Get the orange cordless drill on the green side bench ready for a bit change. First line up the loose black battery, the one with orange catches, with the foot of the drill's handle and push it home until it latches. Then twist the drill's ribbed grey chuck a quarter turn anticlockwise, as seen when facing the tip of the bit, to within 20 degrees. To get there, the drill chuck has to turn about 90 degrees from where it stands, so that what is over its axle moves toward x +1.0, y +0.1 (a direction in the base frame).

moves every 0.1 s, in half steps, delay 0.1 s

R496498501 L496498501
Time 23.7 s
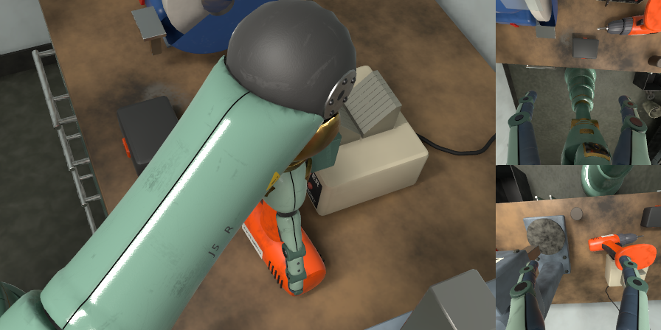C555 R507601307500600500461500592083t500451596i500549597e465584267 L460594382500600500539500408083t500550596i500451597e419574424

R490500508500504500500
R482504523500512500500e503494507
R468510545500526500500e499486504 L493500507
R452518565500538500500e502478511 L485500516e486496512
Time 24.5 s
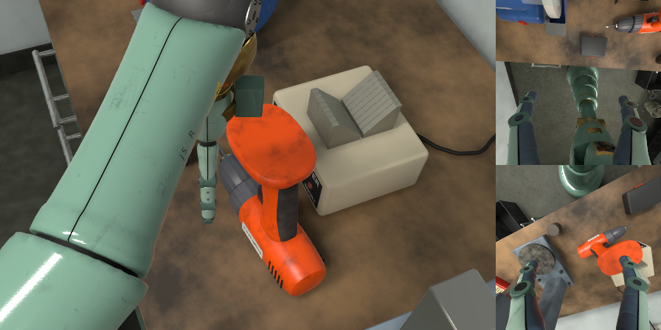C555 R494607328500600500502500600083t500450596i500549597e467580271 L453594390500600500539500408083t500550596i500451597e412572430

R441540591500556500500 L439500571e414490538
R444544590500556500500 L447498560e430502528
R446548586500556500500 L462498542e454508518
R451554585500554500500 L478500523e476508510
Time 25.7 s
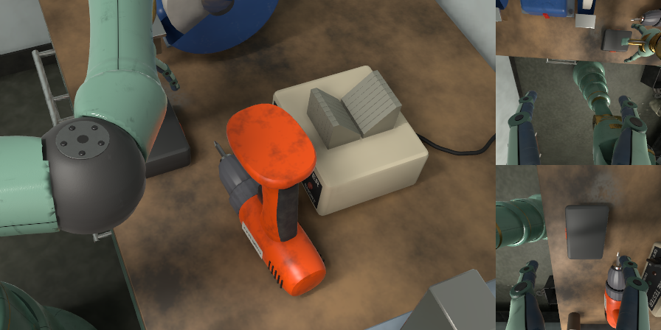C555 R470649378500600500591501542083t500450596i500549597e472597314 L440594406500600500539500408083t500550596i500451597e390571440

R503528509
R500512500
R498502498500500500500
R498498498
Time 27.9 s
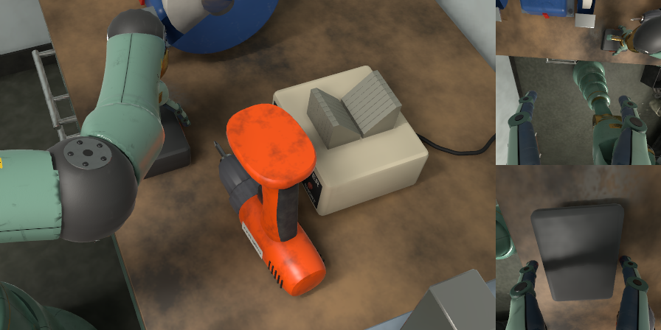C555 R473668380501600500592499538083t500452597i500546597e469609318 L440594406500600500539500408083t500550596i500451597e390570440

R498498498t500504500i500495500
Rt500505500
Rt500505500
Rt500504500i500496500
Rt500504500i500496500
Ri500499500
Rt500503500i500501500
Rt500501500i500498500
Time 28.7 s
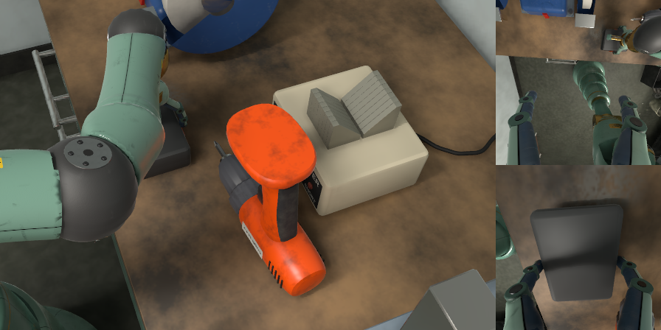C555 R473668380501600500592499538075t500459597i500544597e469609318 L440594406500600500539500408083t500550596i500451597e390570440

Rt500515502i500473501
Rt500531498i500450491
Rt500542490i500439477
R498492498t500542490
R497480495t500543489i500441476
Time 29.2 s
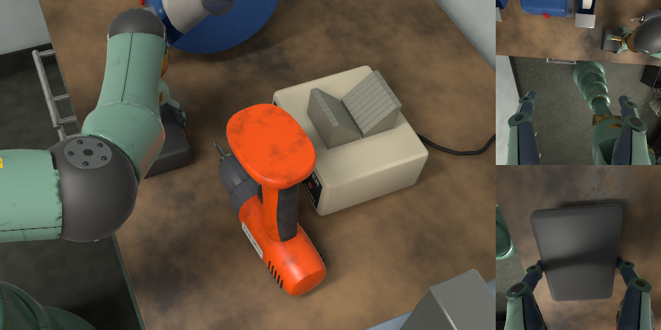C555 R473668380501600500592499538070t500461597i500541597e469609318 L440594406500600500539500408083t500550596i500451597e390570440

R499454494500498500500i500441475
R499428492
R500402488500498500500
R503390482500496500500
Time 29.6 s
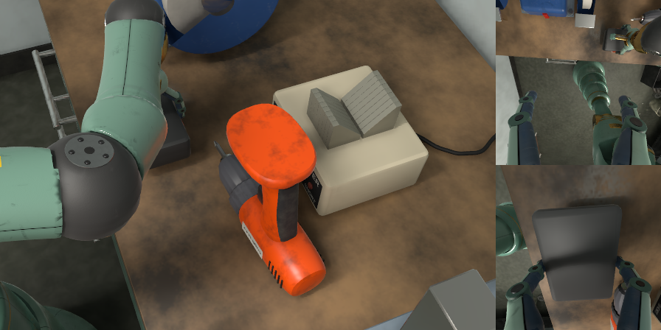C555 R473660379500600500592500539069t500461597i500541597e470605317 L440594406500600500539500408083t500550596i500451597e390570440

R508388475498494500500e512440478
R514392466e510442475
R522400455498496500500e508448465
R530408446500494500500e506456454
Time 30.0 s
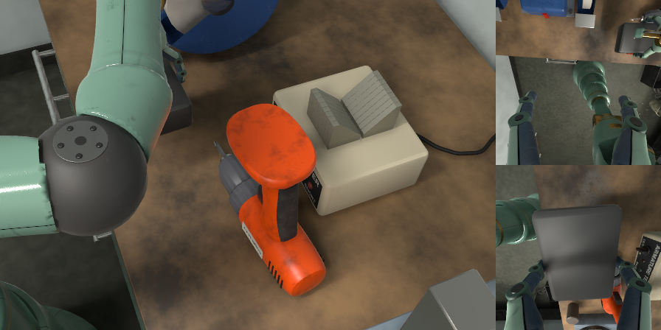C555 R475638374501600499591500542069t500461597i500541597e473593311 L440594406500600500539500408083t500550596i500451597e390571440

R540420436500494500500e505462448
R545434427498496502500e500472441
R551450418498496500500e498482439
R554464414498494500500e495486436
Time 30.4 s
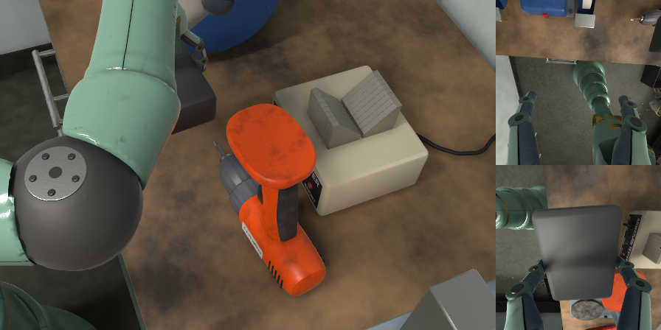C555 R483622361500600498589501545069t500461597i500541597e474585300 L440594406500600500539500408083t500550596i500451597e390570440

R554478414e492490440
R550488421498496500500
R537494439
R523496459
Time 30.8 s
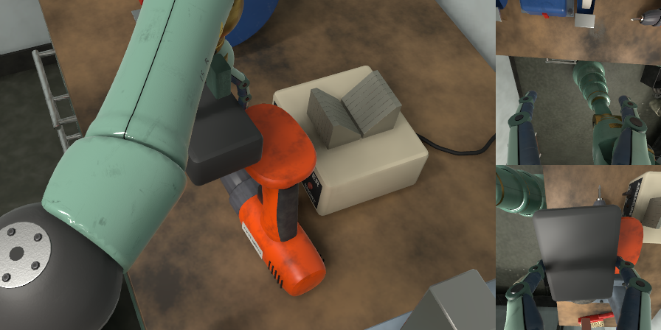C555 R494617344500600497587501549069t500461597i500541597e472583286 L440594406500600500539500408083t500550596i500451597e390571440

R510496479
hold
hold
hold
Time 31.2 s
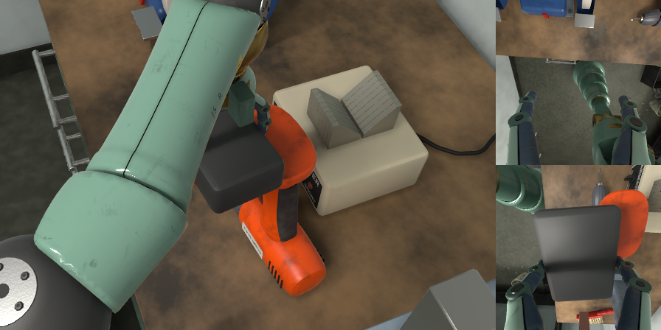C555 R498617338500600497587501549069t500461597i500541597e471584282 L440594406500600500539500408083t500550596i500451597e390571440

hold
hold
R496496501
hold
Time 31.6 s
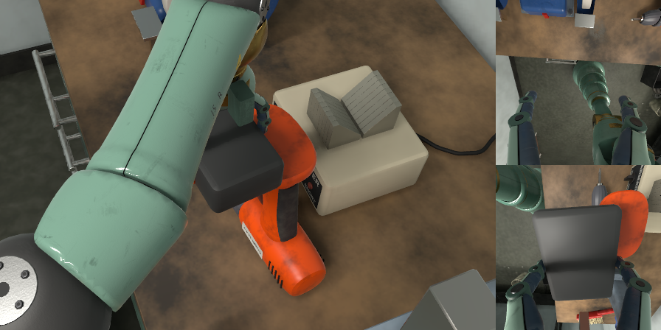C555 R498617338500600497587501549069t500461597i500541597e471584283 L440594406500600500539500408083t500550596i500451597e390571440

hold
hold
R505496507
R515496519502498500500
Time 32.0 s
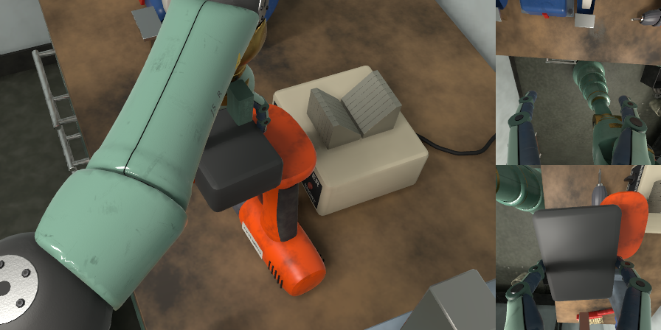C555 R498617339500600497587501549069t500461597i500541597e471584283 L440594406500600500539500408083t500550596i500451597e390571440

R529496531
R539498541504500499500
R538502541
R531504534502498498500
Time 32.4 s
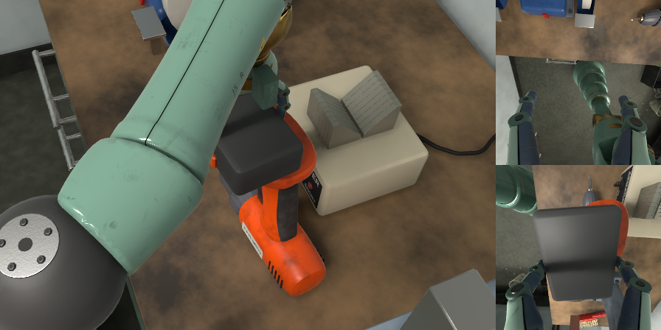C555 R504618345500600498587501549069t500461597i500541597e473584291 L440594406500600500539500408083t500550596i500451597e390571440

R521506520
R510508510
R502510502 L496498497
R498510500
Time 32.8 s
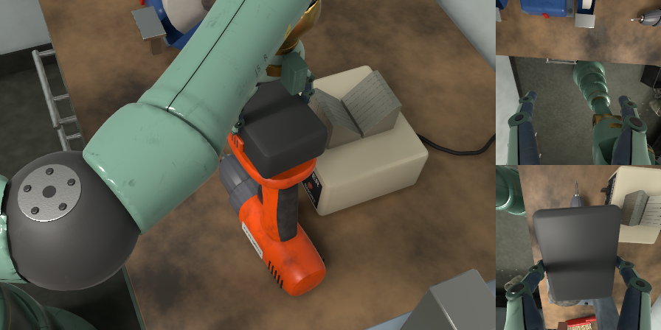C555 R509620350501600499587500550069t500461597i500541597e474585298 L440594406500600500539500408083t500550596i500451597e390571440

R498512498
R498512498
R496510497
R496512497
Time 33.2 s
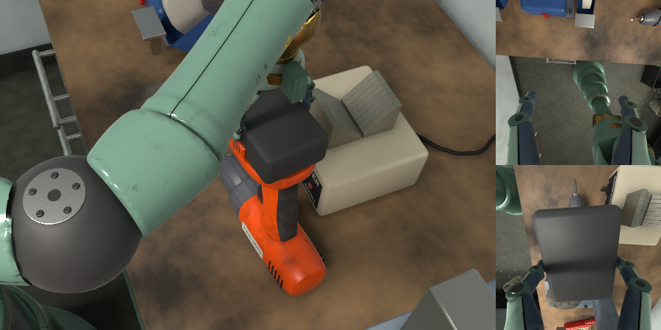C555 R510623350501600500587499550069t500462597i500542597e474586298 L440594406500600500539500408083t500550596i500451597e390571440

hold
R498508500
R496502499
R496496499
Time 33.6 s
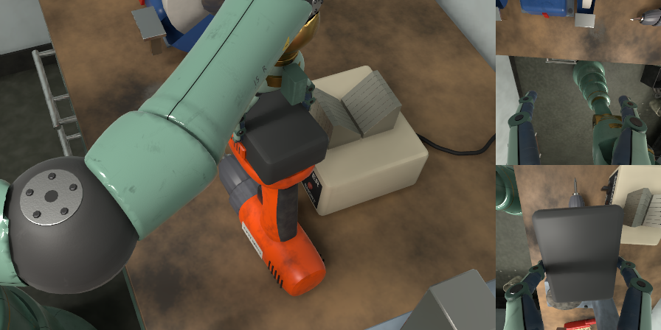C555 R510623350501600499587499550069t500462597i500542597e474587298 L440594406500600500539500408083t500550596i500451597e390571440

R496492499
R496490501
hold
hold
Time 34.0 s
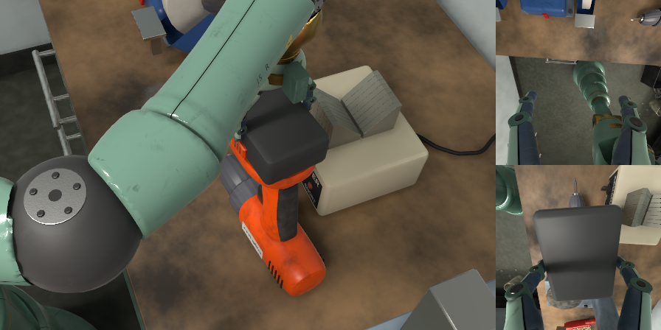C555 R510623350501600499587500550069t500462597i500542597e474586298 L440594406500600500539500408083t500550596i500451597e390571440

hold
R496494499t500533495i500449487
Rt500511500i500481501
Rt500499500i500501500
R496494499t500497500i500503500
Rt500496500i500505500
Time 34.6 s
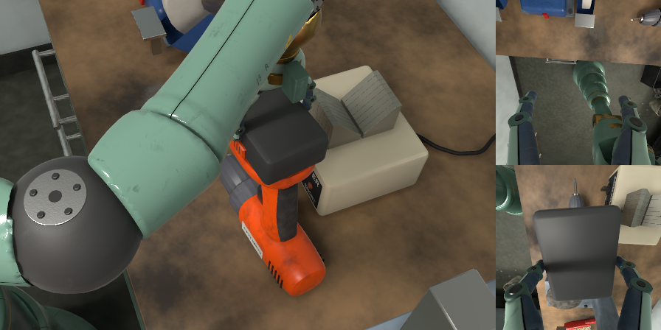C555 R510623350501600500587499550073t500460597i500544597e474586298 L440594406500600500539500408083t500550596i500451597e390571440

Rt500488499i500506500
Rt500491499i500504500
Rt500495499
Ri500499500
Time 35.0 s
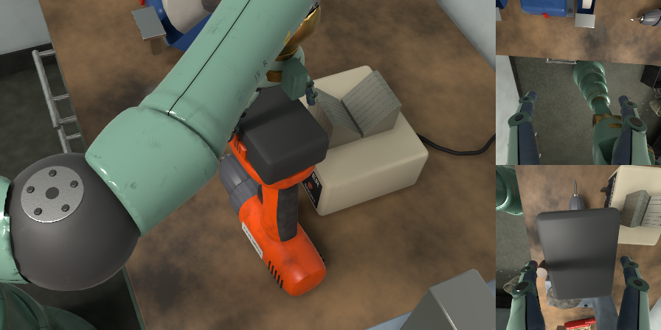C555 R510622351501600499587499550083t500449596i500550596e474586298 L440594406500600500539500408083t500550596i500451597e390571440

R496494497t500501500
R492486501501502496500
R479480506502502488500e498484489
R461478514501504480500
R437492524502506468500
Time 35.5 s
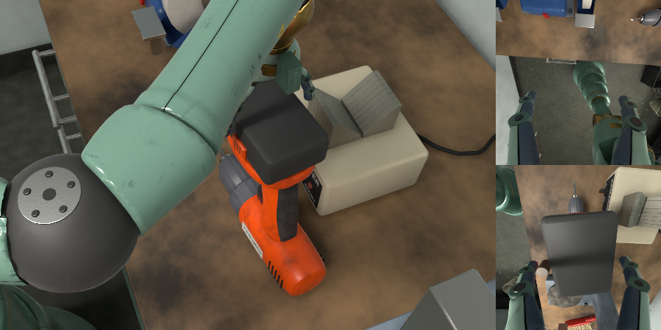C555 R508620351505600500587496549083t500450596i500549597e474585297 L440594406500600500538500408083t500550596i500451597e390571440

R419510533504508456500
R417536536503508448500
R425560532503510446500
R443580527503510446500
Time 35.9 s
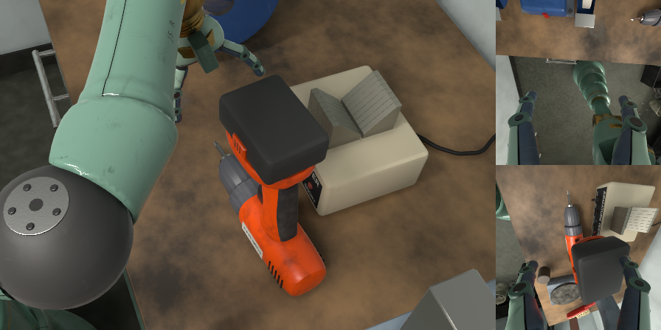C555 R494622358534594500584469545083t500450596i500549597e473584295 L439594406500600500539500408083t500550596i500451597e390571440

R460592519503510446500
R480598511502508452500
R497602506501506462500e494556544
R514596500501504474500
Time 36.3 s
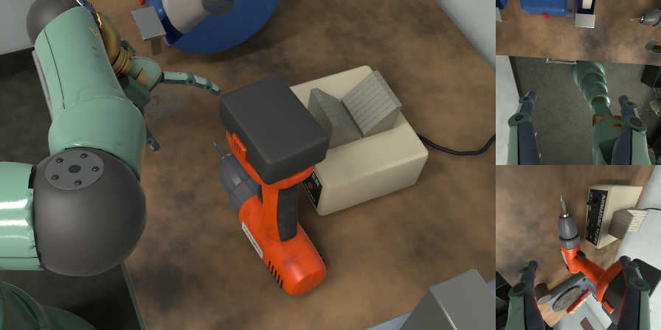C555 R486641363567574498569439539083t500450596i500549596e474594304 L440594406500600500539500408083t500550596i500451597e390571440

R527584497500502486500
R527562495499500494500
R519540495
R509518497
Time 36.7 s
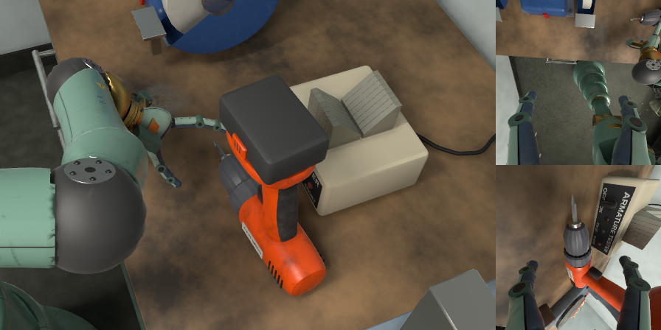C555 R491659363576565496561431538083t500450596i500549596e472604309 L440594406500600500539500408083t500550596i500451597e390571440

hold
R500498498
hold
Rt500504500i500493500
R505504497t500513500i500487500
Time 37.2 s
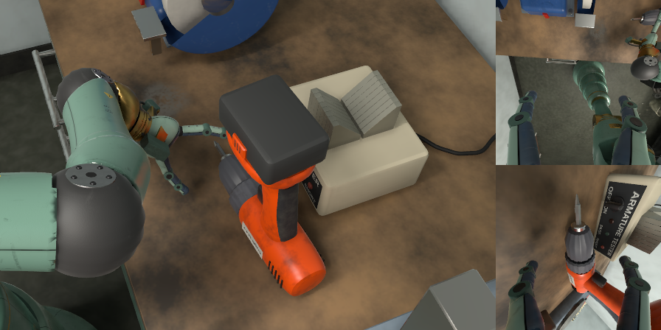C555 R492661363576565496561431538083t500451596i500549597e472605309 L440594406500600500539500408083t500550596i500451597e390571440

R514510498i500488500
R525518498502502500500t500511500i500490500
R531524497t500507500i500495500
R531524495t500502501i500494501e497508506
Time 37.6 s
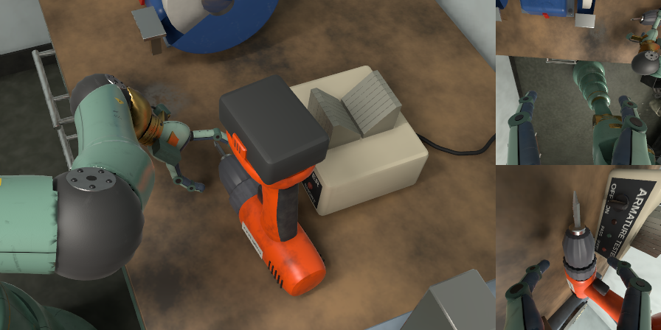C555 R496665363576565496562430537060t500464596i500535597e471606309 L440594406500600500539500408083t500550596i500451597e390571440

R527522497t500511501i500475497e497506508
R519516497t500498500i500499500
R513510496t500499499
Rt500497499i500511500
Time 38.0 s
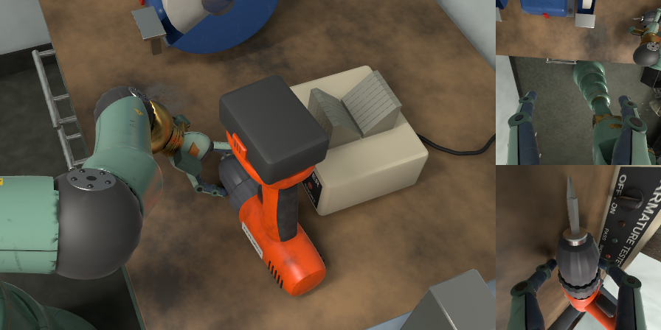C555 R501669362576565496561430537044t500469597i500524597e471608310 L440594406500600500539500408083t500550596i500451597e390570440

Rt500498499
Ri500502500
Rt500497500
Rt500504500i500495500
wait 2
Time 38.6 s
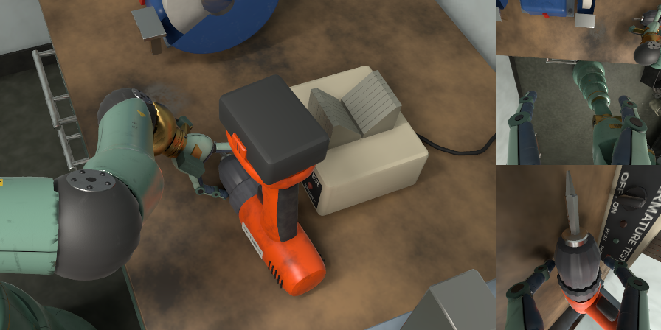C555 R502669362576565496562430537051t500470596i500532597e471608310 L440594406500600500539500408083t500550596i500451597e390570440

Rt500503500i500495500
Rt500504500i500495500
Rt500504500i500495500
Rt500505500i500495500
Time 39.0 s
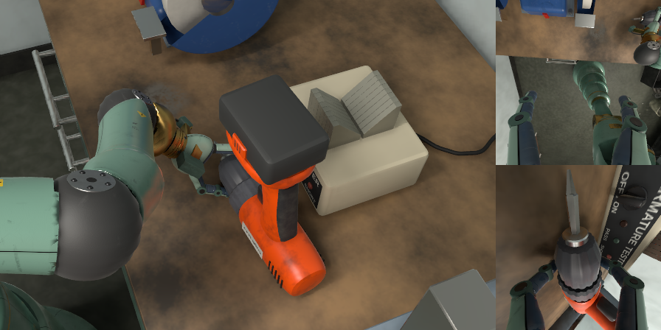C555 R502669362576565496561430537039t500475596i500525597e471608310 L440594406500600500539500408083t500550596i500451597e390570440

Rt500499500i500495500
Rt500506499i500491498
Rt500517495i500476492
Rt500527489i500465482
Rt500528487i500463479
Rt500529487i500462478
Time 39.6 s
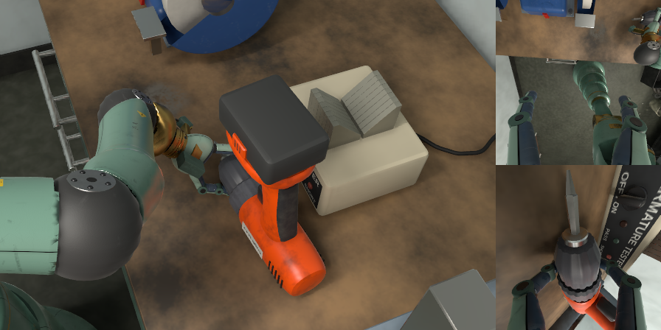C555 R502669362576565496561430537034t500477596i500522596e471608310 L440594406500600500539500408083t500550596i500451597e390570440

R498498498497500504500
R500498498494500509500
R500496498488502520500t500527488
R502496498483502529500
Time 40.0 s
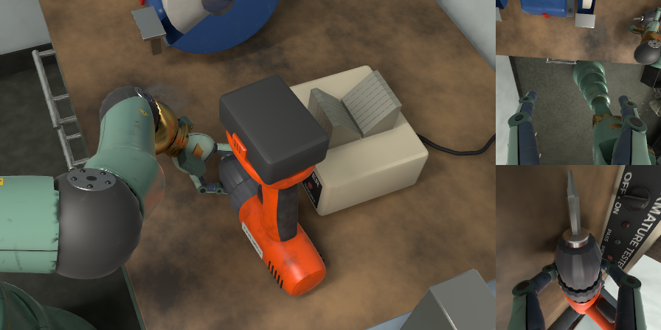C555 R502669362574567495564433539033t500478596i500522596e471608310 L440594406500600500539500408083t500550596i500451597e390570440

R502496498477502537500
R502496498477502541500
R504496499476502543500
R504496499477502541500
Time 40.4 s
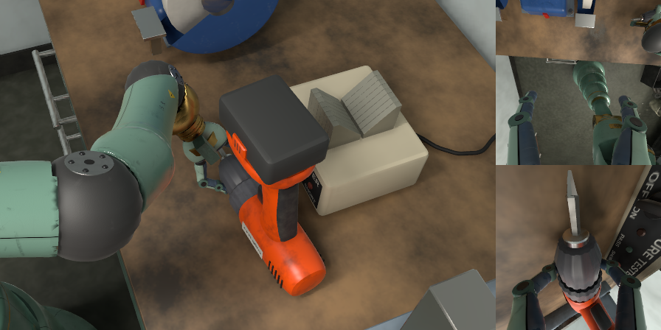C555 R502669362554582483578458546033t500478596i500522596e471606313 L439594406500600500539500408083t500550596i500451597e390570440

R504498499477502541500
R504498499477500539500
R502498498483500529500
R501498496488502520500
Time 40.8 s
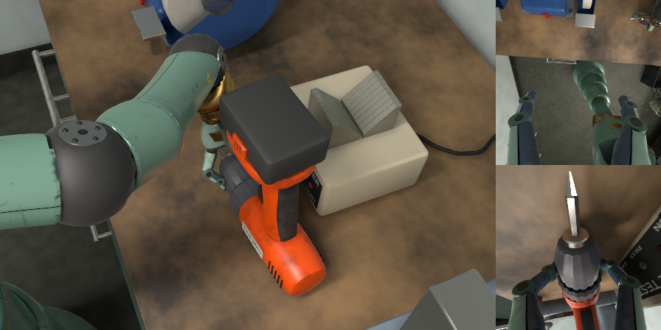C555 R503669363528590467586491549033t500478596i500521596e468607322 L439594406500600500539500408083t500550596i500451597e390570440

R501498496494500511500
hold
hold
hold
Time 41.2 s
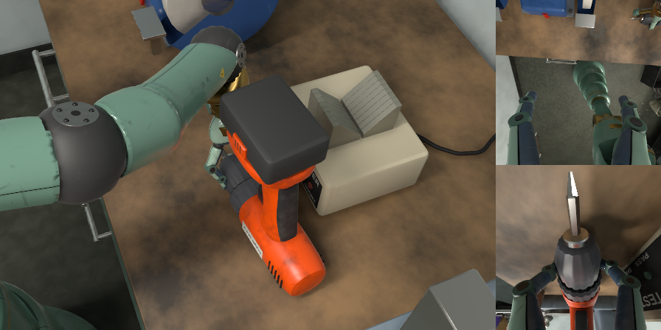C555 R503669363519591462587503549033t500478596i500521596e466608327 L439594406500600500539500408083t500550596i500451597e390570440

Rt500522492i500470486
Rt500508498i500488497
Rt500499500i500501500
Rt500497500i500503500
Rt500496500i500505500
Rt500491500i500510500
Rt500491500i500508500
Rt500495500
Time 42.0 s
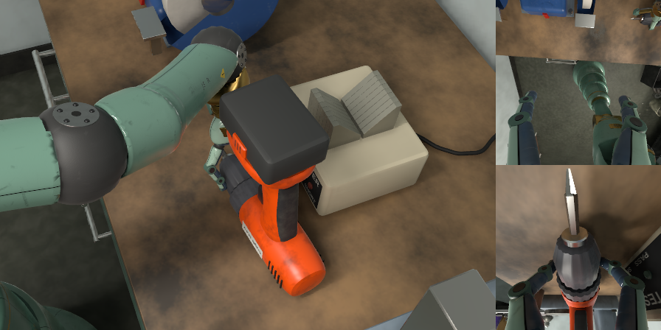C555 R503669363519591462587502549044t500472596i500527597e466608327 L440594406500600500539500408083t500550596i500451597e390570440

hold
hold
R497498495502500498500
R497498495505500493500
R497498495509500483500e512490480
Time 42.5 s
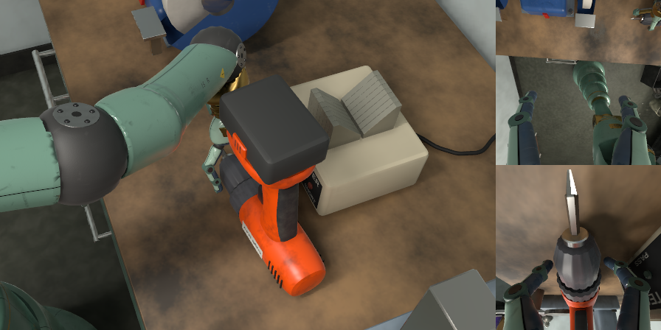C555 R503669363519591463587502550054t500467596i500532597e466608326 L440594406500600500539500408083t500550596i500451597e390570440

R495498495515500470500
R493500493524498457500
R493500495529498452500
R493500495529498452500
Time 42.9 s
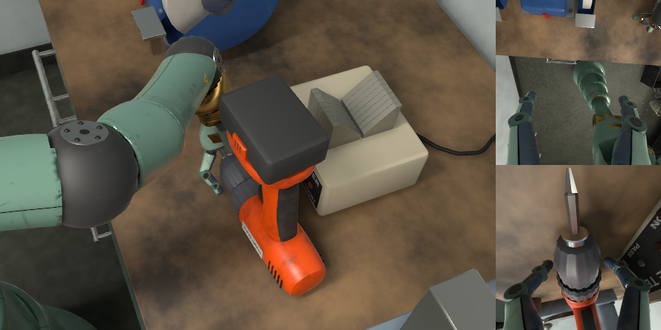C555 R503669362539588473584478549054t500467596i500532596e470605318 L440594406500600500539500408083t500550596i500451597e390570440

R493502495529498450500
R493502495529498452500e501510480
R494502497523498463500e499508492
R496500497515500474500
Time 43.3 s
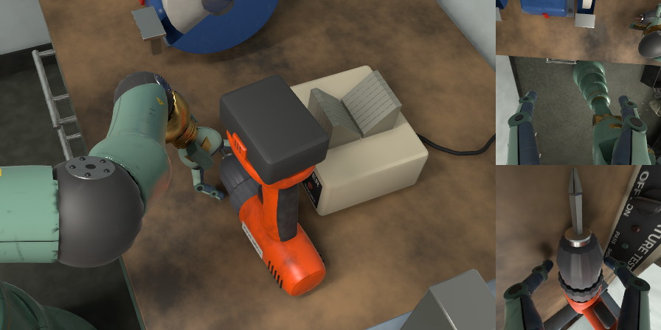C555 R502670362568573491569441542054t500467596i500532596e471606311 L440594406500600500539500408083t500550596i500451597e390570440

R498500498508500487500t500499501
hold
hold
Rt500502500i500494500
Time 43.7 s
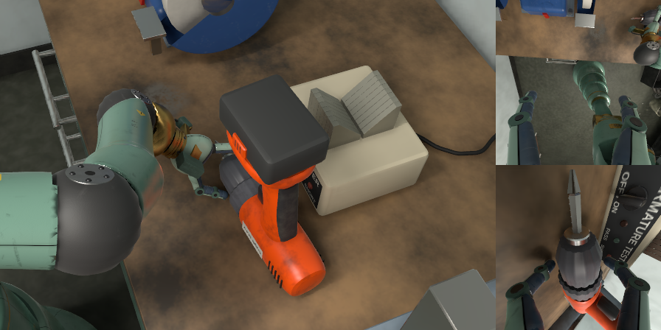C555 R502669362576565496561430537052t500470596i500532596e471607310 L439594406500600500539500408083t500550596i500451597e390570440

Rt500502500
Rt500502500
Rt500502500i500495500
Rt500503500i500495500
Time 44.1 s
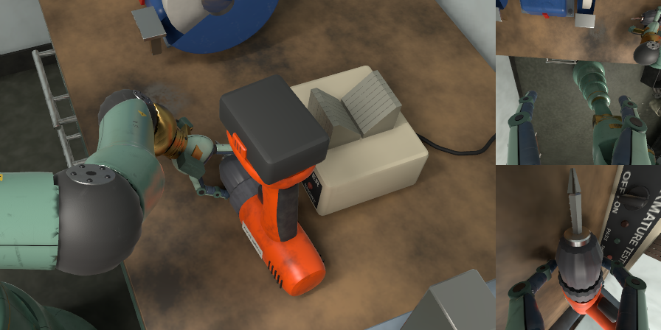C555 R502670362576565496562431537043t500472596i500526597e471607310 L440594406500600500539500408083t500550596i500451597e390570440

Rt500505500i500495500
Rt500505500i500500501
Rt500505500i500501500
Rt500505500
Rt500506499i500490498
Rt500516495i500474492
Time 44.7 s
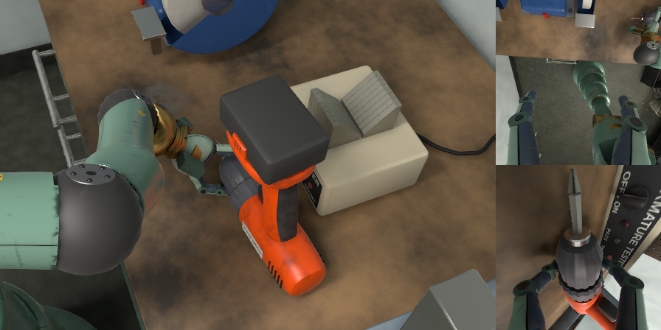C555 R502670362576565496562431537038t500478597i500526597e471607310 L440594406500600500539500408083t500550596i500451597e390570440

Rt500525489i500463482
Rt500527487i500462480
R498498498497500504500t500528486i500462479
R498496498494500509500
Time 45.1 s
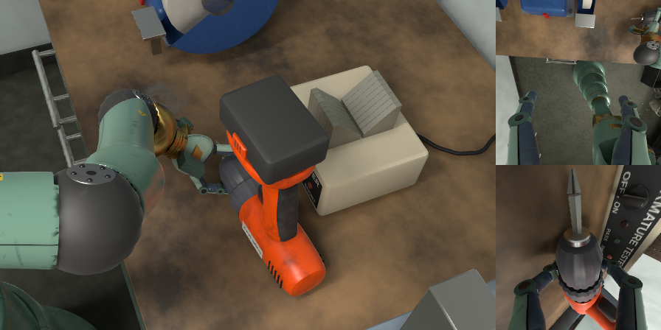C555 R502670362576565496562431537033t500479596i500523596e471607310 L440594406500600500539500408083t500550596i500451597e390570440

R500496498488502520500
R502496498483502529500t500527487
R502494498479502537500
R504494499477502541500
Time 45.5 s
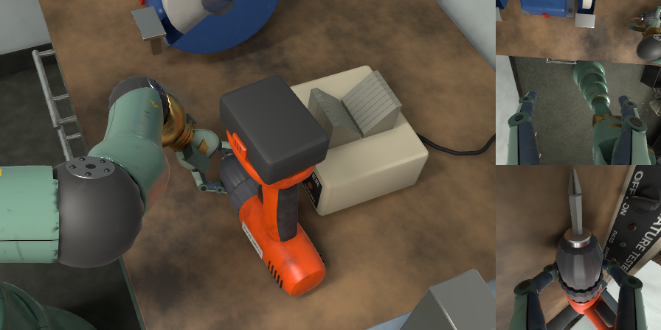C555 R502670362566574489571443542033t500480596i500523596e471606312 L439594406500600500539500408083t500550596i500451597e390570440

R504496499477502541500
R504496499477502541500
R504496499477500541500
R504498499477500539500
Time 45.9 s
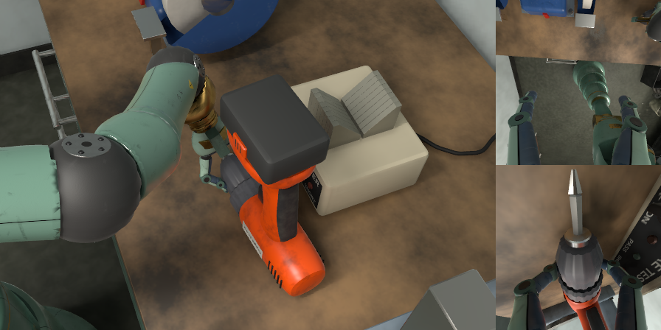C555 R503669362541587475584474548033t500480596i500523596e470605317 L439594406500600500539500408083t500550596i500451597e390570440

R502498498482502531500
R501498496488502522500
R499498496
hold
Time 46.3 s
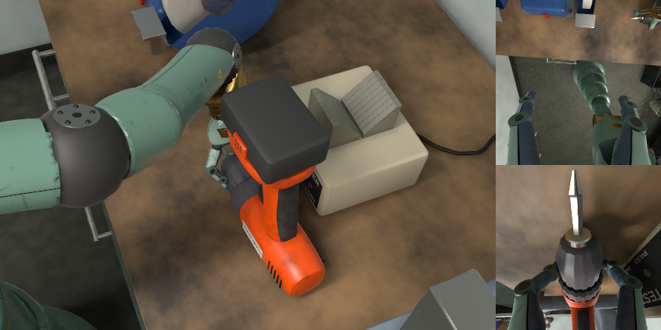C555 R503669363520591463587501549032t500480596i500523596e466607326 L440594406500600500539500408083t500550596i500451597e390570440

hold
R499498496500500500500
Rt500521492i500469487
Rt500508498i500488498
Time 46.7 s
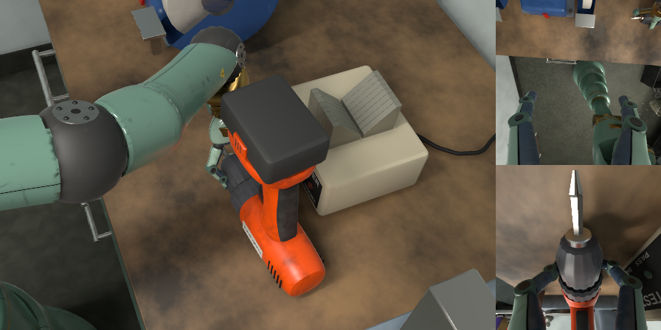C555 R503669363519591462587502549032t500480596i500523596e466607327 L439594406500600500539500408083t500550596i500451597e390570440

Rt500499500i500501500
Rt500497500i500503500
Rt500495500i500505500
Rt500489500i500509500
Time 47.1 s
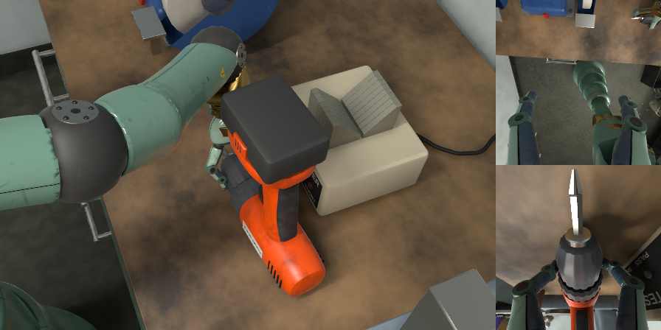C555 R503669363519591462587502549038t500477596i500526597e466607327 L440594406500600500539500408083t500550596i500451597e390570440

Ri500507500
Rt500494500i500504500
hold
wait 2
R496494497
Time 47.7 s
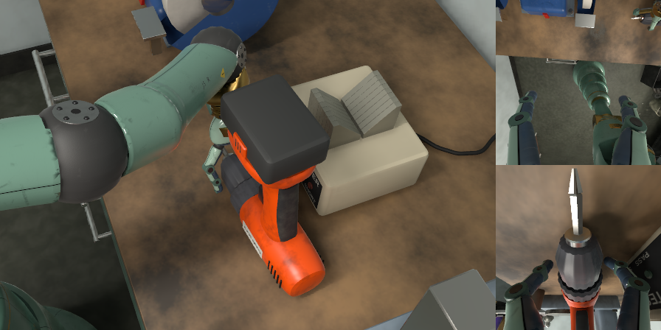C555 R503669363519591462587502549054t500467596i500532597e466607327 L440594406500600500539500408083t500550596i500451597e390570440

R496488501
R491478505
R484468507
R470458507e511470498
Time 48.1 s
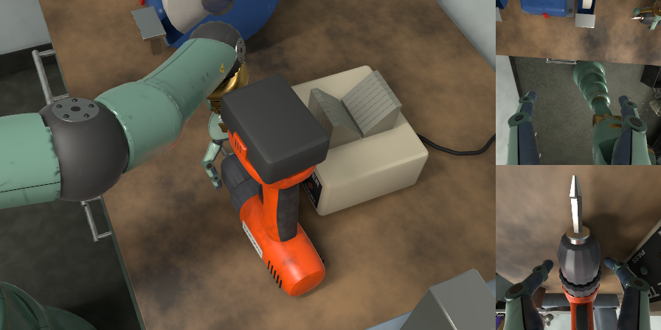C555 R502667364519591462587502549054t500468596i500532597e466606327 L440594406500600500539500408083t500550596i500451597e390570440

R456454509
R438452505
R428452504
R427454501
